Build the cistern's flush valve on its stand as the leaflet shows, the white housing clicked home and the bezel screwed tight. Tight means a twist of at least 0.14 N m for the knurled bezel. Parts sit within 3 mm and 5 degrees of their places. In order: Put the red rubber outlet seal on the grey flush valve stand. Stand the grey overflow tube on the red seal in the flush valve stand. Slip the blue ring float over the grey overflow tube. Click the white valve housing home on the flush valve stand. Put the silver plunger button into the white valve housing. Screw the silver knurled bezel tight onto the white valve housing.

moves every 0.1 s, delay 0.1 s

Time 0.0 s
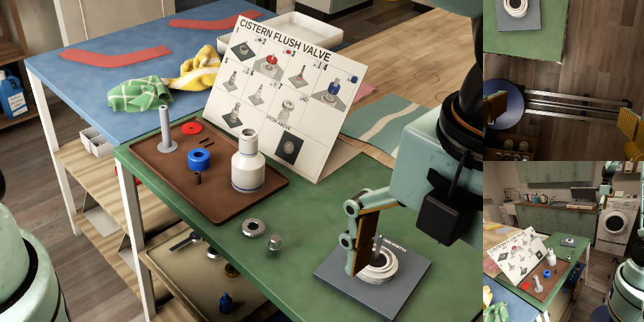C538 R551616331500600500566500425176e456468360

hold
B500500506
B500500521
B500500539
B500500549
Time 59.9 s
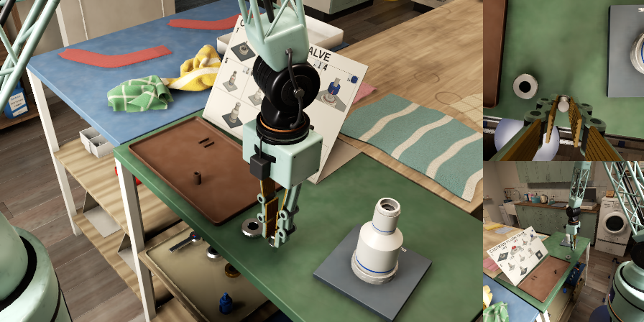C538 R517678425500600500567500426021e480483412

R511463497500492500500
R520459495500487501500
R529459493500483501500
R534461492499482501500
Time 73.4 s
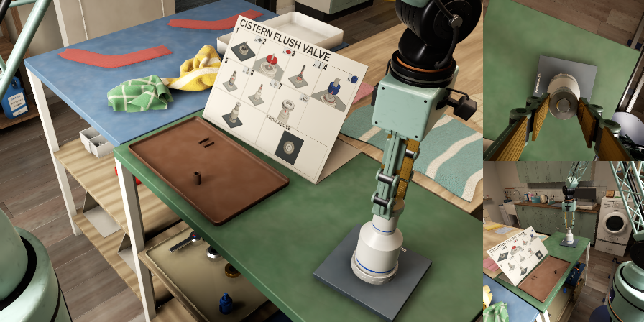C538 R566646416500600500436500424050e481481399

R501502499500542500500
R501502499499542500500
R501502499500542500500
R501501499500541499500
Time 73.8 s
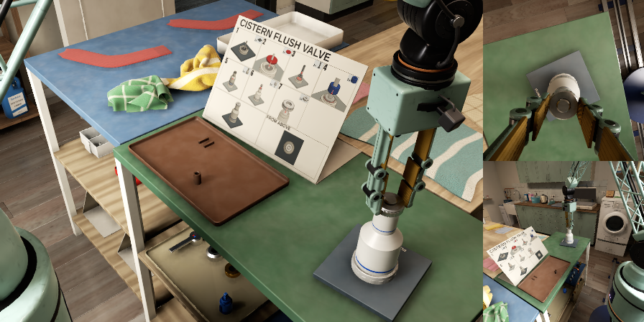C538 R566646416500600500403500475050e481482399

R501501498500541499500
R501501499499541500500
R500501499500541500500
R500501499500541499500
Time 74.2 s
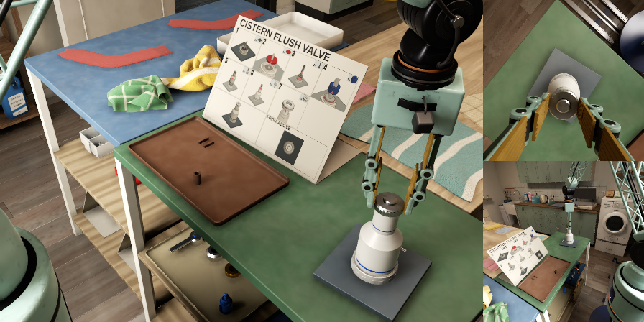C538 R566646416500600500406500534050e481482399

R500501498500541499500
R500501499500541500500
R500501499499540500500
R500501499499526500500
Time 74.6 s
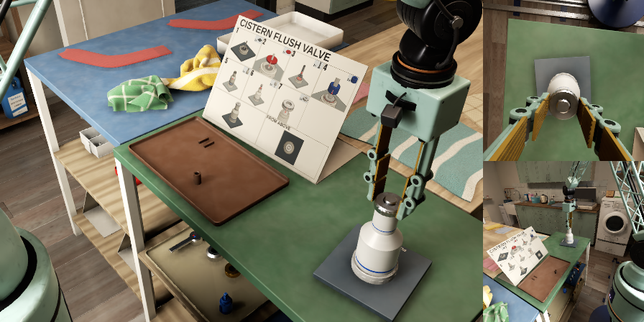C538 R566647415500600500442500581050e481481398

R500501499500510500500
hold
hold
R500501499499500500515
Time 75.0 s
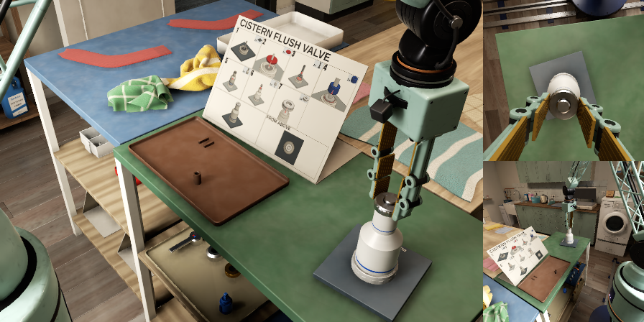C538 R566647415501600500456500590050e481481398

R500501499499500500509
hold
hold
R500500500500498500500
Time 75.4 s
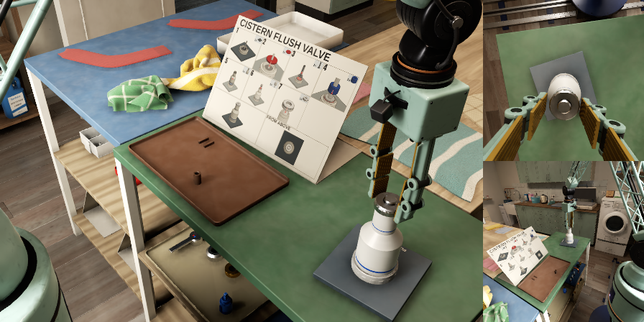C538 R566647415500600500456500590060e481482399

R500500500500484500500
R500500500500469500500
R500500500500460500500
R500500500500458500500
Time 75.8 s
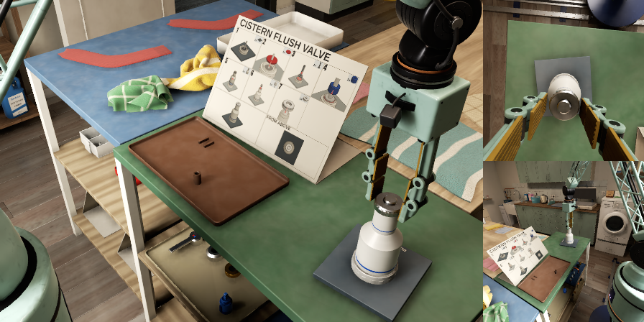C538 R566647415500600500432500573060e481482399

R500500500500458501500
R500500500500458501500
R500500500500458500500
R500500500500458500500
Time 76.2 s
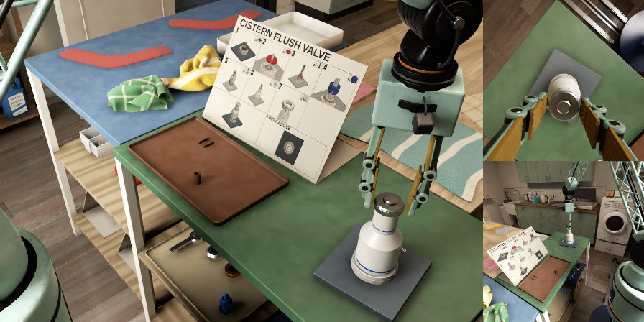C538 R566647415500600500402500520060e482482399

R500500500500458500500
R500501500500458500500
R500500500500459500500
R500500500500459500500
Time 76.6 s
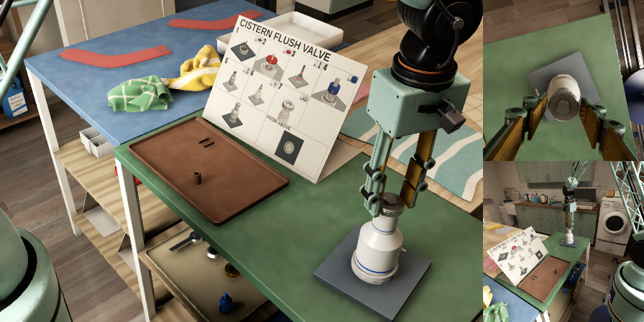C538 R566647415500600500409500459060e482482399

R500500500500459500500
R500500500500458500500
R500500500499458500500
R500500500499458500500
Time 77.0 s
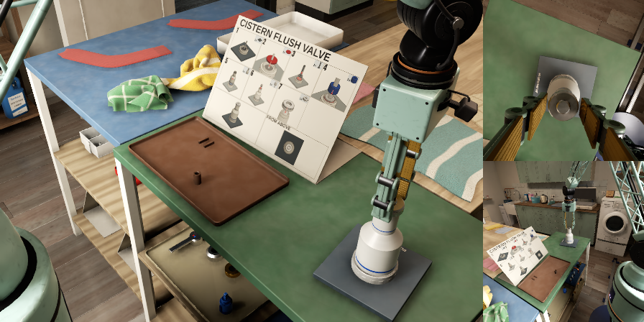C538 R566647415500600500448500414060e481482398

R500500500500458500500
R500500500500459500500
R500500500500459500500
R500500500500458501500
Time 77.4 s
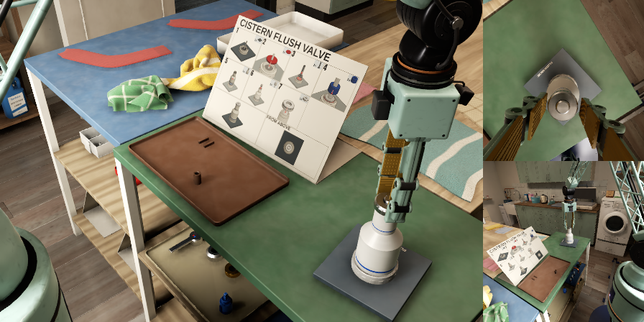C538 R566647415500600500507500400060e481482399

R500500499500458501500
R500500500500458500500
R500500500500459500500
R500500500500459500500
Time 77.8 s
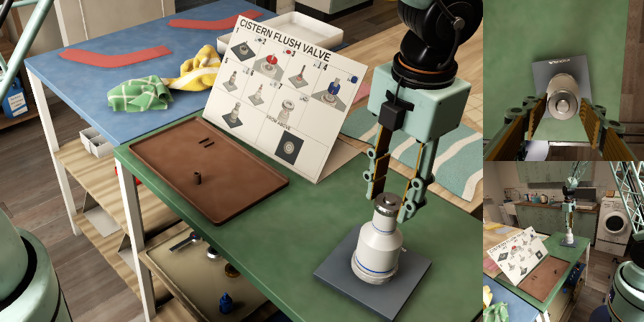C538 R566647415500600500564500423060e482482399

R500501500500458500500
R499500500500458500500
R500499500500458500500
R500500500500459500500
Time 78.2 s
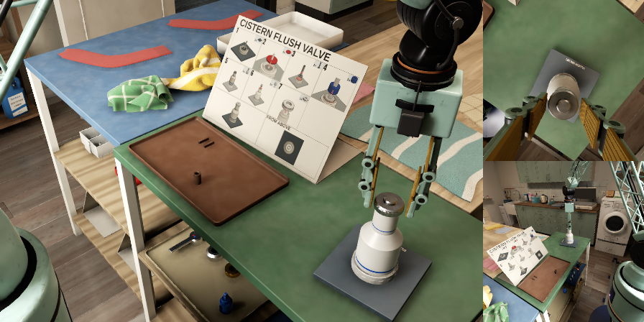C538 R566647415500600500596500473060e481482399

R500500500500459500500
R500500500500460500500
R500500500500473500500
R500500500
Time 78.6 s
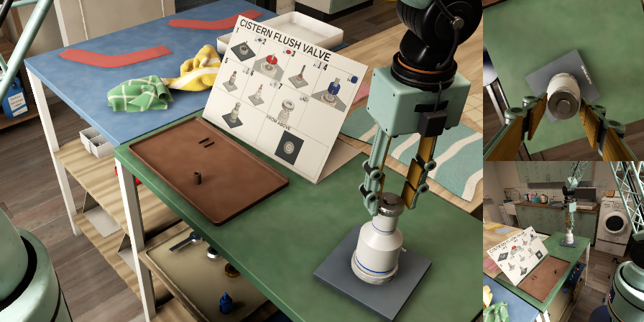C538 R566647415500600500595500531060e481482399

hold
R500500500500501500487
hold
hold
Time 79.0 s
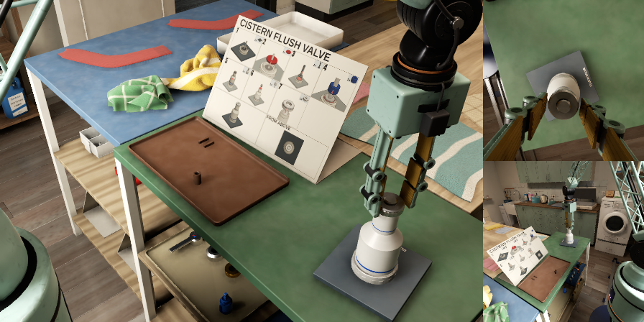C538 R566647415500600500594500534056e481482399

hold
R500500500500502500500
R500500500500515500500
R500500500500531500500
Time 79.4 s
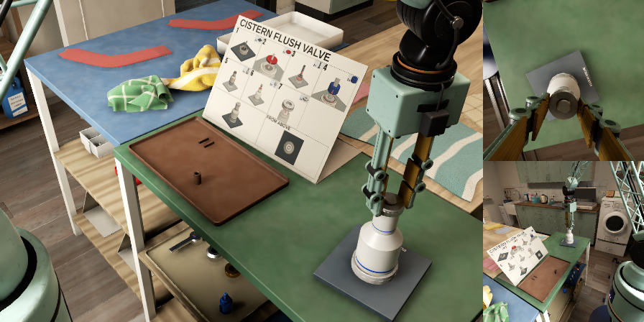C538 R566647415500600500595500531051e481482399

R500500500500540500500
R500500500500542500500
R501500500500542500500
R501500500500542500500
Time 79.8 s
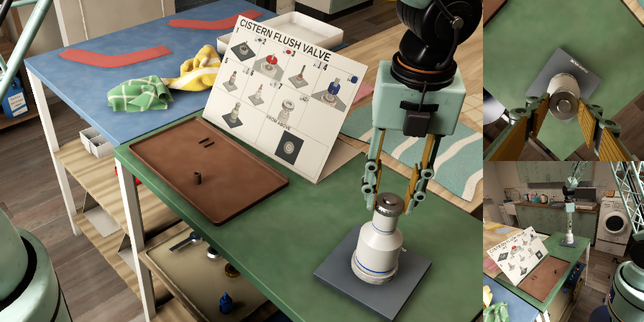C538 R566647415500600500597500474051e481482399

R501500500500542499500
R501500500500541499500
R501500500500541500500
R501500500500542500500
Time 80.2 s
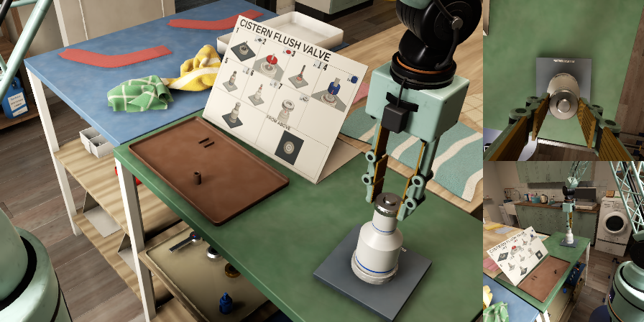C538 R566647415500600500564500424051e481482399

R501500500500542499500
R501500500500542499500
R502500499500542500500
R502500499500542500500
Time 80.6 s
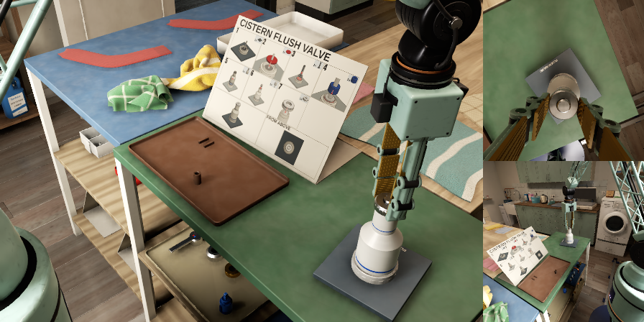C538 R566647415500600500508500400051e481482399

R502500499500542499500
R501500499499542499500
R501500499499541499500
R501500499500541500500
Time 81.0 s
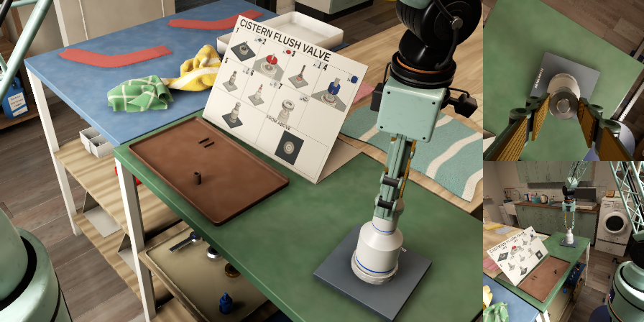C538 R566647416500600500449500414051e481482399

R501500499500542500500
R501500499500542500500
R501500498499542499500
R501500498499542500500
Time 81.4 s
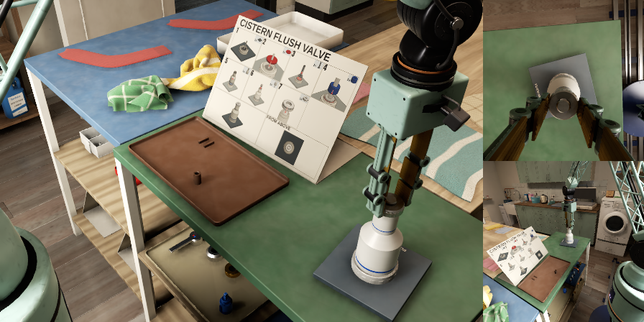C538 R566647416500600500409500459051e482482399

R501500498500541500500
R501500498500541499500
R500500498500542500500
R500500498499542500500
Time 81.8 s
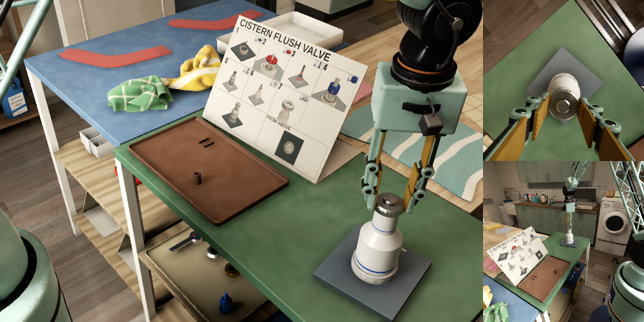C538 R566647416500600500402500518051e482482398

R500500498499542500500
R500500498499542500500
R500500498500542500500
R500500498499539500500
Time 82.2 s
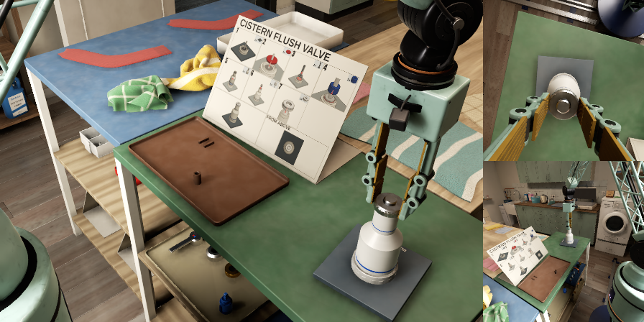C538 R566647416500600500431500572051e482482399

R500500499499526500500
hold
hold
hold
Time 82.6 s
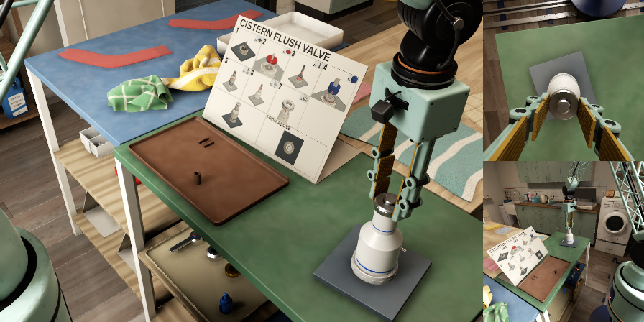C538 R566647416500600500456500590051e482482399

R500500499500500500515
R500500499500500500509
hold
hold
hold
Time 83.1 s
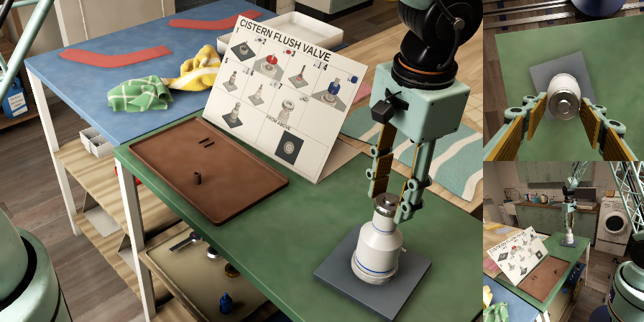C538 R566647415500600500456500590060e482482399

hold
R500500500500492500500
R500500500500476500500
R500500500500463500500
R500500500500458500500
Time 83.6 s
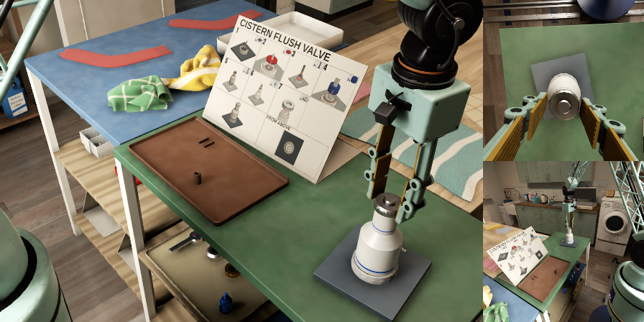C538 R566647415500600500443500582060e482482399

R500500500500458500500
R500500500500458500500
R500500500500458500500
R500500500500459500500
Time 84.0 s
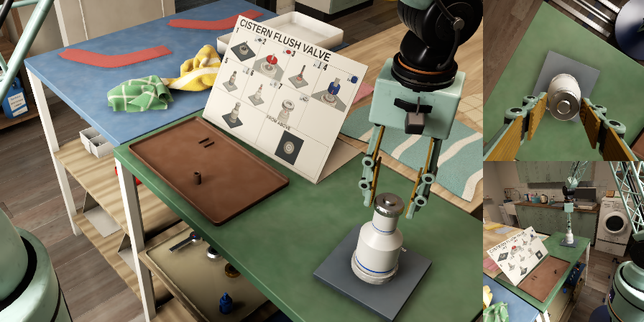C538 R566647415500600500406500534060e482482399

R500500500500459500500
R500500500500458500500
R499500500500458500500
R499500500500458500500
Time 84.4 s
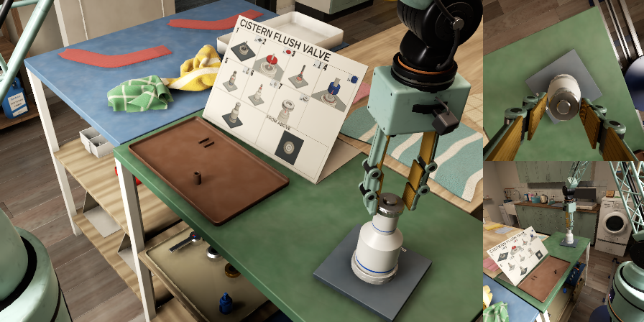C538 R566647415500600500403500474060e482482399

R500500500500459500500
R501500500500459500500
R500500500499458500500
R500500499499458500500
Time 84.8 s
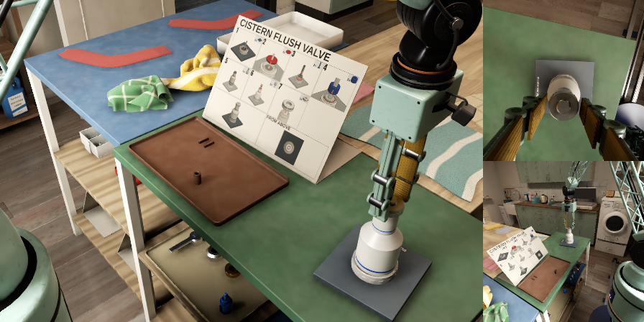C538 R566647415500600500436500423060e482482399

R500500500500458500500
R500500500500459501500
R500500500500459501500
R500500500500458500500
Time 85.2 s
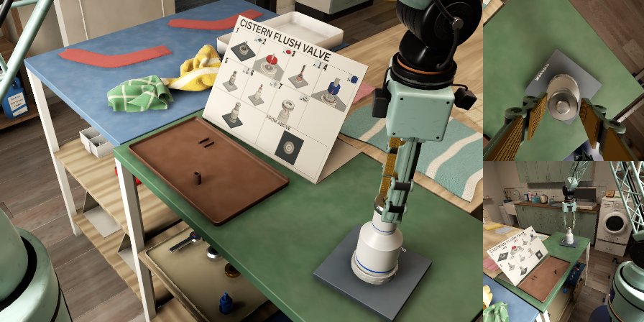C538 R566647415500600500492500400060e482482399

R500500499500458500500
R500500500500459500500
R500501500500459500500
R500500500500458500500
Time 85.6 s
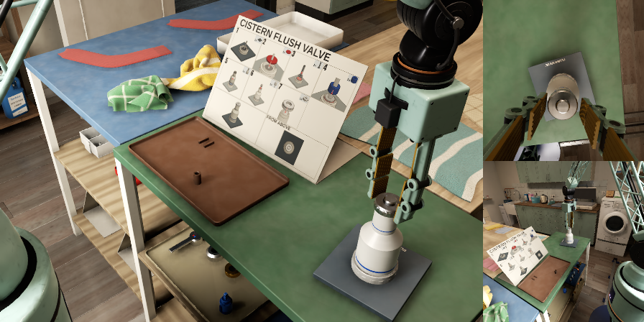C538 R566647415500600500551500414060e482482399

R500500500500458500500
R500500500500458500500
R500500500500459500500
R500499500500459500500
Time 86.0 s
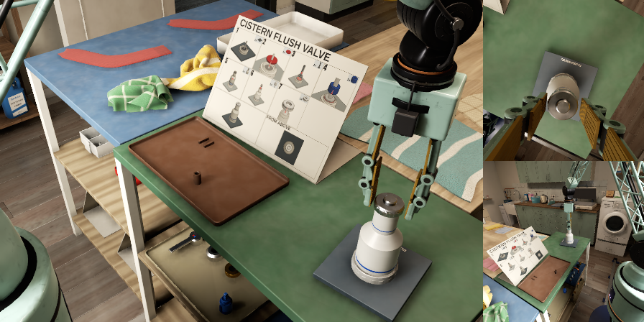C538 R566647415500600500591500459060e482482399

R500500500500458500500
R500500500500458500500
R500500500500466500500
R500500500500482500500
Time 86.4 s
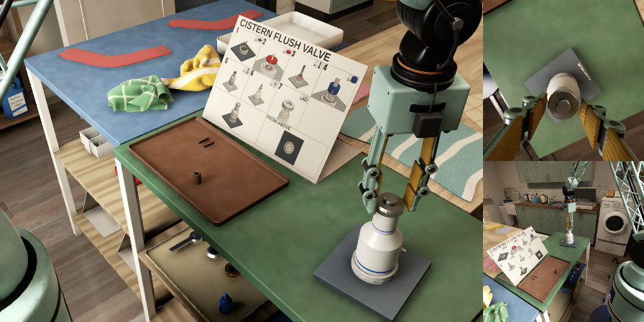C538 R566647415500600500598500519060e482482399

hold
hold
R500500500500501500487
hold
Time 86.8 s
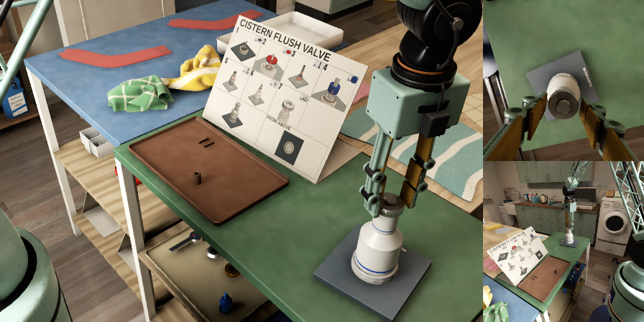C538 R566647415500600500594500534060e482482399

hold
hold
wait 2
R500500500500508500500
R500500500500524500500
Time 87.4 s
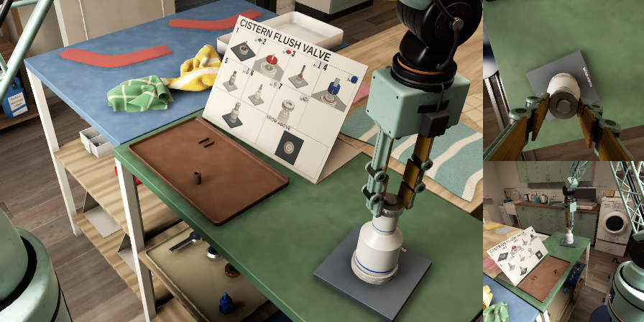C538 R566647415500600500594500534051e482482399

R500500500500537500500
R500500500500541500500
R501500500500541500500
R501500500500542500500
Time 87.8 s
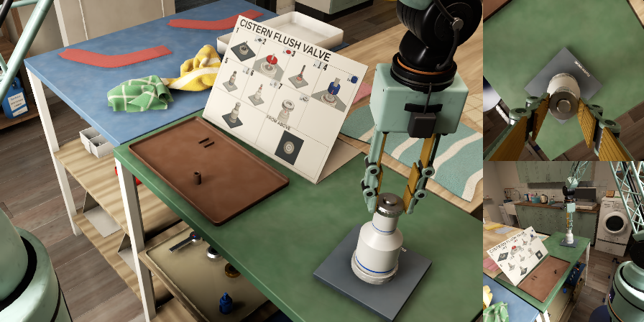C538 R566647415500600500599500489051e482482399

R501500500500542499500
R501500500500542499500
R501500500500542500500
R501500500500542500500
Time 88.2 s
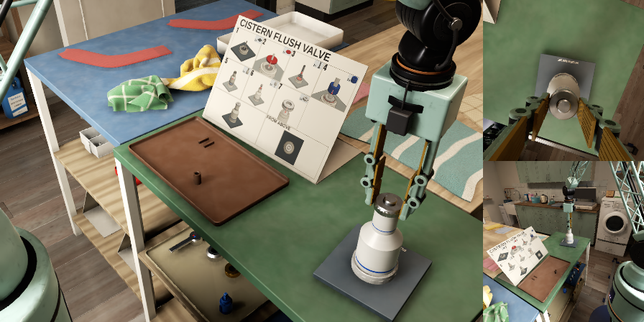C538 R566647415500600500575500434051e482482399

R501500500500541499500
R501500500500541499500
R502500500500542500500
R502500499500542500500
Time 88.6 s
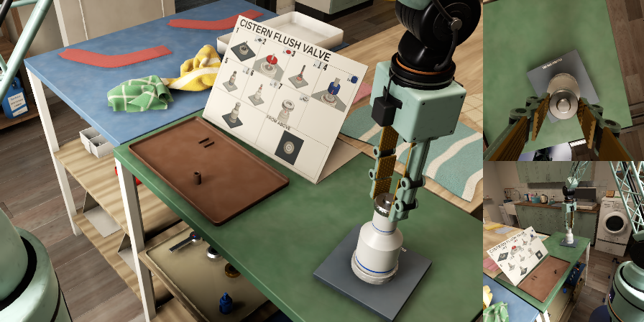C538 R566647415500600500524500403051e481482399

R502500499500542499500
R501500499499542499500
R502500499499542499500
R502500499500541500500
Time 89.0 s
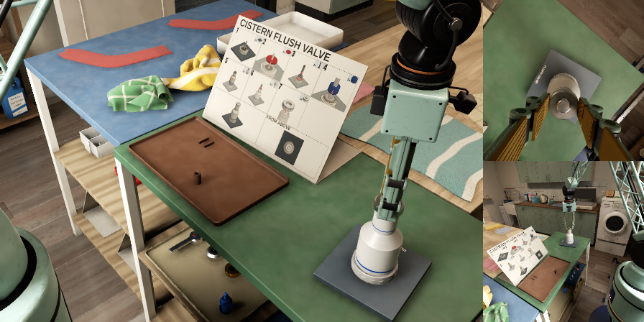C538 R566647416500600500463500407051e482482399

R501500499500541500500
R501500499500542500500
R501500498499542499500
R501500498499542499500
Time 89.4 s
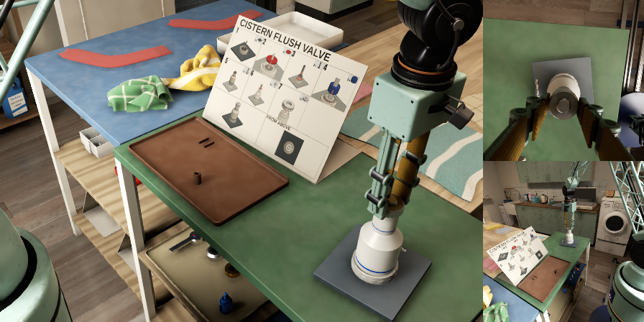C538 R566647416499600500416500445051e482482399

R501500498499541499500
R501500498500542500500
R501500498500542500500
R500500498500542499500
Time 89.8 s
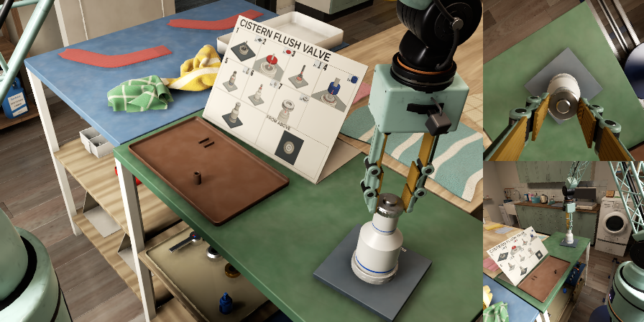C538 R566647416500600500400500503051e482482399

R500500498499541499500
R500500498499542500500
R500500498499542500500
R500500498500542500500
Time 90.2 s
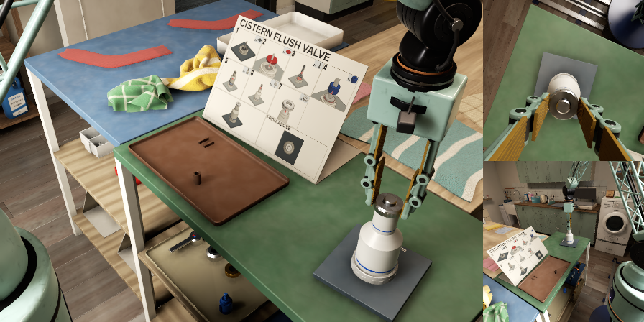C538 R566647416500600500420500561051e482482399

R500500498500534500500
R500500499499518500500
hold
hold
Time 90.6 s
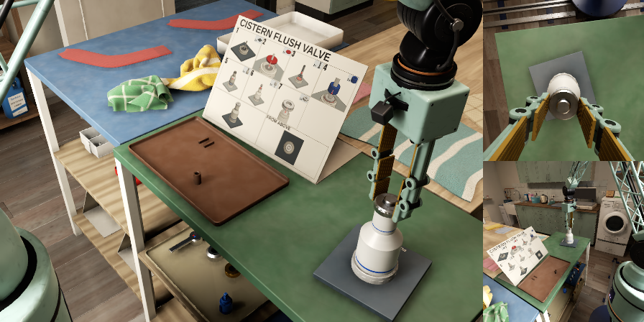C538 R566647416500600500456500590051e482482399

hold
R500500500500500500500
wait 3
R500500500500500500515
R500500500500500500509
hold
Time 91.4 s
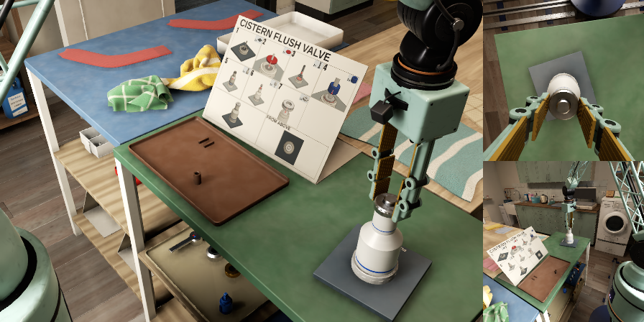C538 R566647416500600500457500590051e482482399

hold
hold
hold
R500500500500494500500
R500500499500479500500
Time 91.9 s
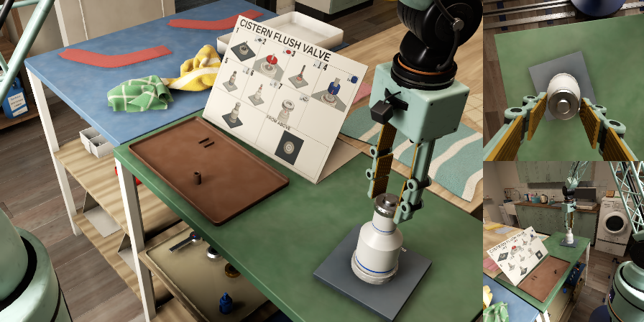C538 R566647416500600500457500590060e482482399

R500500499500465500500
R499500499500459500500
R499500500500458500500
R500500500500459500500
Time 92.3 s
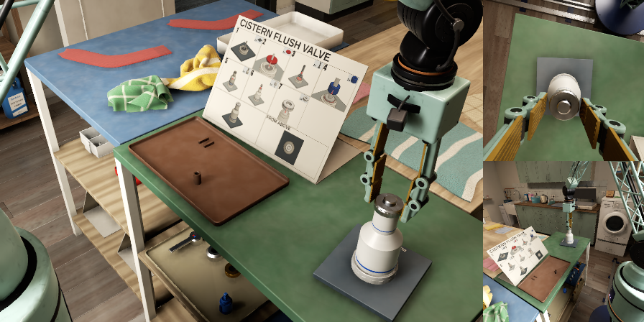C538 R566647415500600500423500564060e482482399

R501500500500459500500
R500500500500459500500
R500500500500458500500
R500500500500458500500
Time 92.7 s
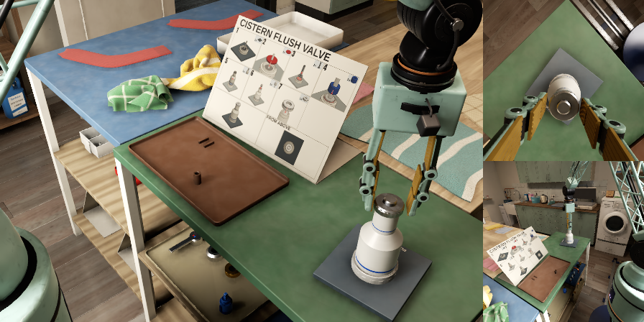C538 R566647415500600500400500509060e482482399

R500500500500459500500
R500500500500459500500
R500500500500459500500
R500500500500459500500
